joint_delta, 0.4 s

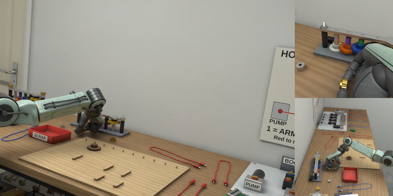R joints 23 30 72 41 -80 -19, 721 -88 8, -5 49 -87, 99 10 0, 8, tips 22 36 129, 24 74 130, 8 52 78, -13 49 70. Torso joints 641. Base. Camera -389 -1023 439, 86 48 -17, 50 -86 12

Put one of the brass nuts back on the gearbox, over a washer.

R500501502500498502492t501506498i501494498m500501497r499501498 B500500500
